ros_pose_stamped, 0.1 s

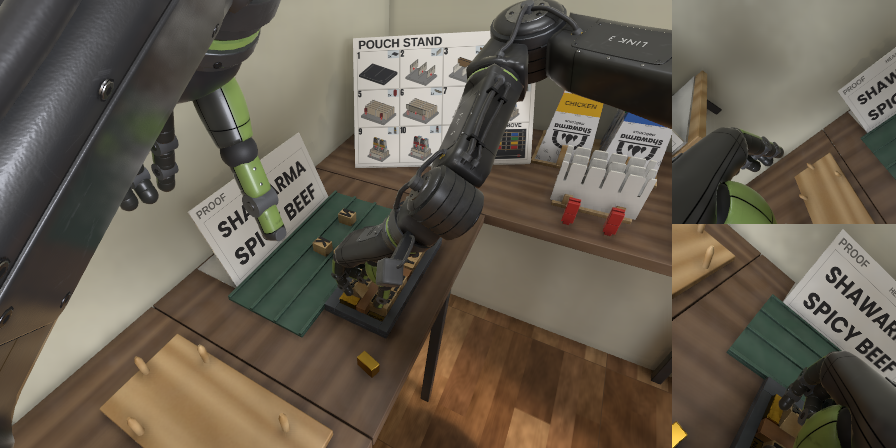R 431 -74 53, -3 0 -100, 100 0 -3, 21, tips 15 22 124, 15 72 125, 6 44 74, -10 40 66, -21 39 59. L 449 116 352, 0 0 -100, -100 0 0, 96, tips 15 12 123, 21 -106 124, 4 -106 125, -13 -107 122, -28 -104 102. Base. Camera 240 256 514, 44 -63 -64, -85 -52 -7
right_pose: {position: {x: 0.4313, y: -0.0742, z: 0.0530}, orientation: {x: -0.706, y: -0.708, z: 0.010, w: 0.010}}
right_gripper: {position: 0.0211}
right_thumb: {thumb_x: 0.0152, thumb_y: 0.0218, thumb_z: 0.1243}
right_index: {index_x: 0.0153, index_y: 0.0720, index_z: 0.1249}
right_middle: {middle_x: 0.0061, middle_y: 0.0437, middle_z: 0.0741}
right_ring: {ring_x: -0.0097, ring_y: 0.0401, ring_z: 0.0658}
right_little: {little_x: -0.0211, little_y: 0.0389, little_z: 0.0592}
left_pose: {position: {x: 0.4486, y: 0.1165, z: 0.3517}, orientation: {x: 0.707, y: -0.707, z: -0.002, w: 0.001}}
left_gripper: {position: 0.0960}
left_thumb: {thumb_x: 0.0150, thumb_y: 0.0120, thumb_z: 0.1231}
left_index: {index_x: 0.0211, index_y: -0.1057, index_z: 0.1242}
left_middle: {middle_x: 0.0040, middle_y: -0.1062, middle_z: 0.1253}
left_ring: {ring_x: -0.0126, ring_y: -0.1069, ring_z: 0.1215}
left_little: {little_x: -0.0282, little_y: -0.1044, little_z: 0.1022}
base: {forward: 0.0000, left: 0.0000, turn_left: 0.000}

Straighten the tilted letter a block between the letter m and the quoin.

right_pose: {position: {x: 0.4313, y: -0.0738, z: 0.0640}, orientation: {x: -0.706, y: -0.708, z: 0.010, w: 0.009}}
right_gripper: {position: 0.0000}
right_thumb: {thumb_x: 0.0162, thumb_y: 0.0388, thumb_z: 0.1203}
right_index: {index_x: 0.0173, index_y: 0.0560, index_z: 0.1209}
right_middle: {middle_x: 0.0060, middle_y: 0.0437, middle_z: 0.0714}
right_ring: {ring_x: -0.0097, ring_y: 0.0401, ring_z: 0.0629}
right_little: {little_x: -0.0201, little_y: 0.0389, little_z: 0.0562}
left_pose: {position: {x: 0.4479, y: 0.1167, z: 0.3522}, orientation: {x: 0.707, y: -0.707, z: -0.001, w: 0.001}}
base: {forward: 0.0000, left: -0.0001, turn_left: 0.000}
